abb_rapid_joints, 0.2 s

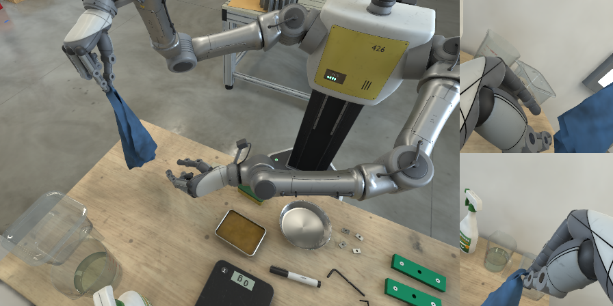R joints 51 61 10 98 62 -100 26, 658 -498 391, 22 20 -96, 98 -6 21, 0, tips 17 42 135, 18 54 135, 7 48 68, -11 47 60. L joints 76 9 -67 61 -140 8 -67, 666 -349 169, -12 -97 -21, -99 13 -5, 14, tips 15 -29 134, 16 -72 135, 7 -47 80, -11 -43 71. Torso joints 736. Camera 948 -49 759, -54 -26 -80, -44 90 1
T_ROB_R: MoveAbsJ [51.3,61.3,9.5,98.1,62.3,-100.4,25.6], vmax, fine, tool0;
T_ROB_R: g_MoveTo 0.0;
T_ROB_R: Set_thumb [17.1,42.2,135.3];
T_ROB_R: Set_index [18.2,53.6,135.1];
T_ROB_R: Set_middle [7.2,48.3,67.6];
T_ROB_R: Set_ring [-10.8,46.7,60.5];
T_ROB_L: MoveAbsJ [76.4,9.0,-66.6,61.1,-139.8,8.3,-66.7], vmax, fine, tool0;
T_ROB_L: g_MoveTo 14.2;
T_ROB_L: Set_thumb [15.1,-29.2,133.8];
T_ROB_L: Set_index [16.0,-71.9,134.9];
T_ROB_L: Set_middle [7.0,-47.4,80.2];
T_ROB_L: Set_ring [-10.7,-43.3,71.2];
Set_torso [736.1];

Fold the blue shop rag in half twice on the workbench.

T_ROB_R: g_MoveTo 0.2;
T_ROB_R: Set_thumb [22.1,79.8,116.6];
T_ROB_R: Set_index [25.2,20.3,116.2];
T_ROB_R: Set_middle [7.2,48.3,67.9];
T_ROB_R: Set_ring [-10.8,46.0,60.8];
T_ROB_L: g_MoveTo 14.1;
T_ROB_L: Set_thumb [14.7,-29.1,133.8];
T_ROB_L: Set_index [15.7,-72.3,134.9];
T_ROB_L: Set_middle [6.9,-47.2,79.8];
T_ROB_L: Set_ring [-10.7,-43.3,71.3];
